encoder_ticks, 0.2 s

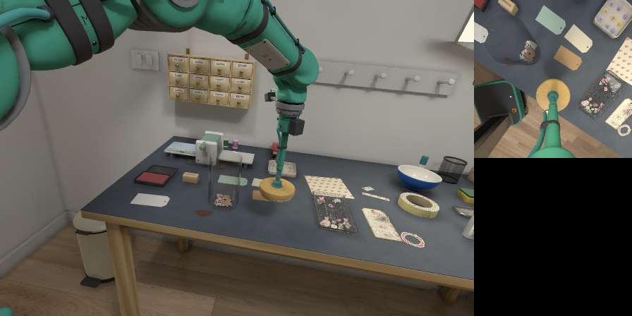R joints 75 45 9 56 -23 81 -98, 243 -673 122, 0 -1 -100, 0 -100 1, 0. Torso joints 505. Camera -168 -208 468, 72 -56 -41, -58 -81 8
2898,2564,2155,2688,1782,2974,933,0,505

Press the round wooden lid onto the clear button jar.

2883,2553,2123,2671,1752,3057,917,0,505
